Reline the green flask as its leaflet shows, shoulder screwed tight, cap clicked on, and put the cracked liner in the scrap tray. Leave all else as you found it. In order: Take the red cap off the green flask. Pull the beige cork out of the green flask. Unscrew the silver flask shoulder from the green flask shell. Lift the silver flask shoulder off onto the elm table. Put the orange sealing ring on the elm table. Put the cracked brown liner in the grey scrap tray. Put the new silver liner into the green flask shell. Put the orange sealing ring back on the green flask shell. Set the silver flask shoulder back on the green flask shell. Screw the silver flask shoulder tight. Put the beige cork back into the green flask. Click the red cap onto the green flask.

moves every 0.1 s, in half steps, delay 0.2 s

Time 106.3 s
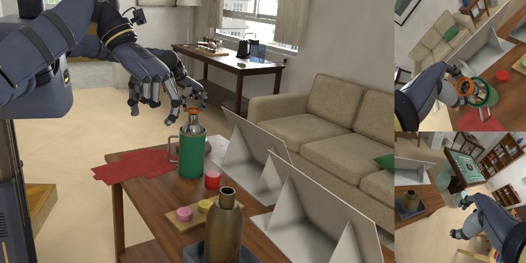C522 R477557408499600500590500456065t515507624i524586626m506586626r490540566l478539560e401549375 L499613586500600500406500466050t515487624i524422626m507423625r490458556l478459551e417569635

L496502502506500487500
L493506502508500478500
L492508501509500474500
L491508498508506478500
L495508496506516490500
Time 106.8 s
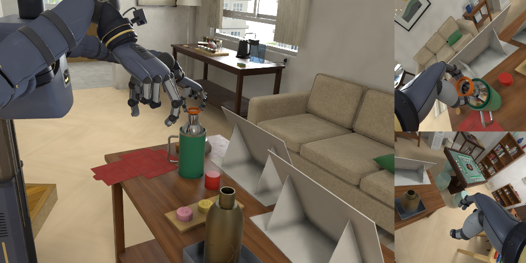C522 R477557408499600500590500456065t515507624i524586626m506586626r490540566l478539560e401549375 L498613586509599504406510467050t515487624i524422626m507423625r490458556l478459551e415571636

L500508500507524498500
L502508501506528502500
L505506504503530505500
L506502502502528510500
L506502502498526514500e505474504
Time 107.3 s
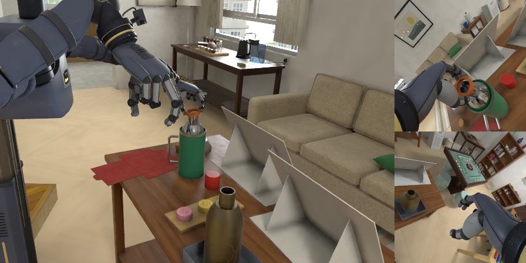C522 R477557408499600500590500456065t515507624i524586626m506586626r490540566l478539560e401549375 L498615586519598507404521483050t515487624i524422626m507423625r490458556l478459551e409571639

L509502502495522522500
L506504502493516523500
L503508500493508518500t502482498r500499500l500499499
L500510500495502512500
L500510500
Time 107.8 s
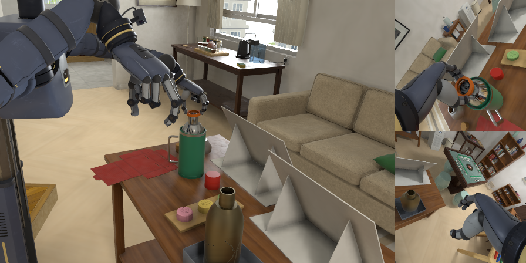C522 R477557408499600500590500456065t515507624i524586626m506586626r490540566l478539560e400548375 L499616587505600502400505505050t515488624i524422626m507423625r490458556l478459551e410566640

L500512500
L500512500
L500512500
L500512500
L500512500
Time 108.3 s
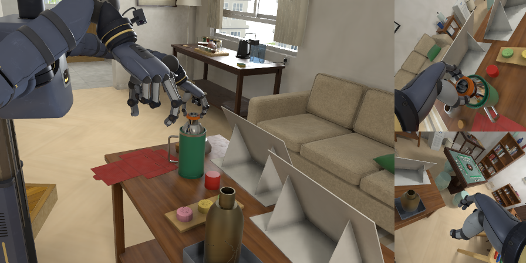C522 R477557408499600500590500456065t515507624i524586626m506586626r490540566l478539560e400548375 L499619587500600500400500506050t516488624i524422626m507423625r490457556l478458551e412567639

L500510500
L500510500
L500512500
L500512500
L499512502
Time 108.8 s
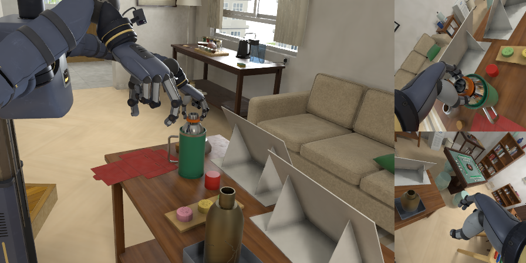C522 R477557408499600500590500456065t515507624i524586626m506586626r490540566l478539560e400548375 L499622587500600500400500506050t516488624i524422626m507423625r490457556l478458551e411568638

L499508502
hold
hold
L500500500t500486499i499508499m500506499
Lt500495500i500503500m500502500
Lt500501500i500499500m500499500
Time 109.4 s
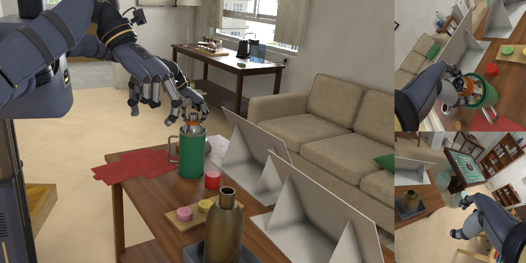C522 R477557408499600500590500456065t515507624i524586626m506586626r490540566l478539560e400548375 L499625587500600500400500506050t516488624i524422626m507423625r490457556l478458551e411569638

Lt500502500i500498500m500498500
Lt500503500i500496500m500497500
Lt500504500i500496500m500496500
Lt500510500i500488500m500487500r500502503l501502504
Lt500507500r500502506l500501503
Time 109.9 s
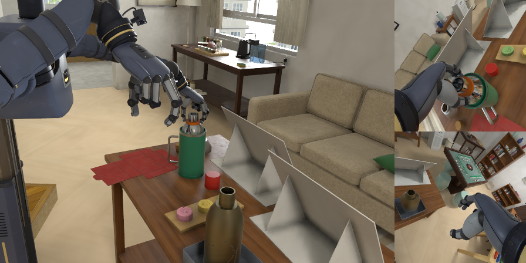C522 R477557408499600500590500456065t515507624i524586626m506586626r490540566l478539560e400548375 L499625587500600500400500506055t516491625i524420626m507421625r490457556l478458551e411569638

Lr500500505l501502506
Lr500500502l500501503
L500496500r500500502l500500503
L500482500r500500502l500500502
L500464500r500500502
